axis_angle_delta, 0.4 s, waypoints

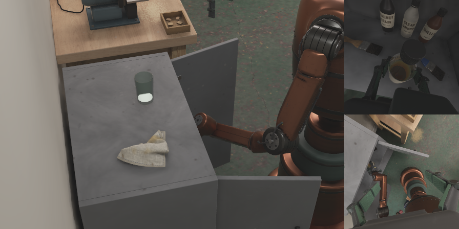R 502 94 1126, 0 0 -100, 0 -100 0, 138. L 560 500 577, 52 52 -68, 71 -70 0, 65. Camera -309 1710 2177, 41 -62 -67, -85 -53 -3

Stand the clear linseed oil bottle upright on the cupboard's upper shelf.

right position: 0.0 0.0 0.0
left position: -0.1 0.0 -0.5; gripper: 5.6
